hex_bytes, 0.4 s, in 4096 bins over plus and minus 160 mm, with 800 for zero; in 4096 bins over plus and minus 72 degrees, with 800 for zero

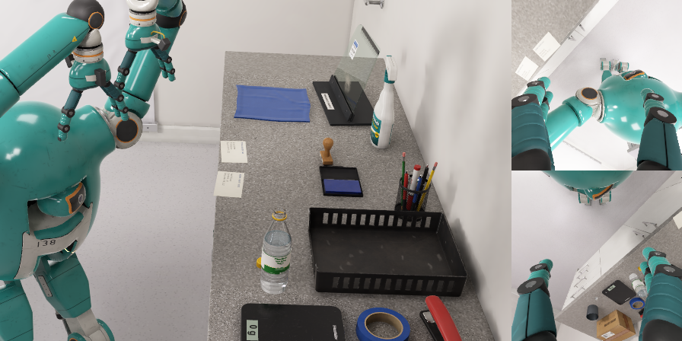R -301 754 1380, 0 100 0, 70 0 72, 126, tips 0 -75 146, 12 74 147, -12 74 147. L -221 752 1585, 0 100 0, -70 0 -71, 126, tips 0 75 145, 12 -74 147, -12 -74 147. Camera 1126, 3 53 85, 100 -5 0

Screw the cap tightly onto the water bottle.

80080080080080080000080080080080080080080080080085D7567D87B982A75F000800800800800800800800800800
